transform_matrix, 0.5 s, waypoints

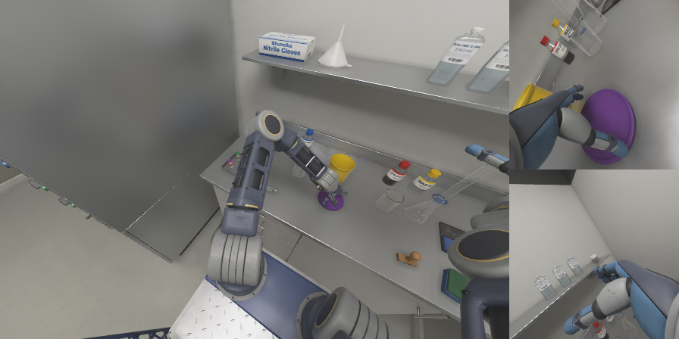R 501 -203 564, 94 32 -6, 33 -94 12, 81, tips 13 -10 103, 18 89 104, 3 90 105, -11 90 102. L 691 -49 22, -5 4 -100, -80 59 6, 81, tips 22 8 104, 22 -121 81, 3 -119 95, -15 -121 82. Camera 128 41 744, 56 34 -76, 52 -85 0
right matrix: 0.020 0.328 0.944 0.501 0.136 -0.937 0.323 -0.203 0.991 0.122 -0.063 0.564; gripper: 0.081; thumb: 0.013 -0.010 0.103; index: 0.018 0.089 0.104; middle: 0.003 0.090 0.105; ring: -0.011 0.090 0.102
left matrix: -0.593 -0.804 -0.047 0.691 -0.805 0.592 0.036 -0.049 -0.001 0.059 -0.998 0.022; gripper: 0.081; thumb: 0.022 0.008 0.104; index: 0.022 -0.121 0.081; middle: 0.003 -0.119 0.095; ring: -0.015 -0.121 0.082

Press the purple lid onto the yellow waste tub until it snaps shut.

right matrix: 0.018 0.328 0.944 0.501 0.136 -0.937 0.323 -0.203 0.991 0.123 -0.062 0.564
left matrix: -0.593 -0.803 -0.053 0.689 -0.805 0.592 0.043 -0.047 -0.003 0.069 -0.998 0.028; thumb: 0.022 0.007 0.104; index: 0.022 -0.120 0.082
